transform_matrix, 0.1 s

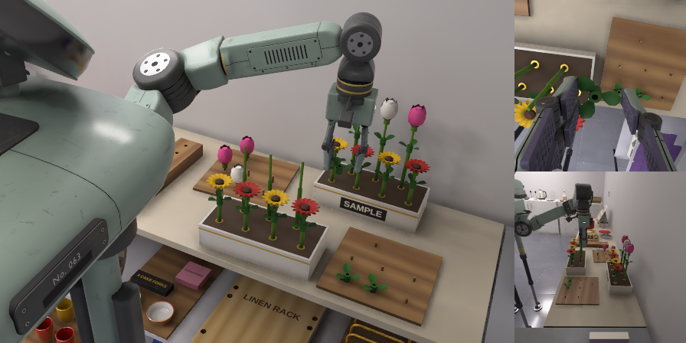R 639 -307 233, 1 0 -100, 6 -100 0, 44. Base. Camera -278 -447 799, 79 27 -55, 35 -94 4
matrix: 0.998 0.059 0.008 0.639 0.059 -0.998 -0.003 -0.307 0.008 0.004 -1.000 0.233; gripper: 0.044
base: 0.000 0.000 0.000

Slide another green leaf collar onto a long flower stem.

matrix: 0.999 -0.037 -0.002 0.628 -0.037 -0.999 0.004 -0.263 -0.002 -0.004 -1.000 0.257; gripper: 0.039
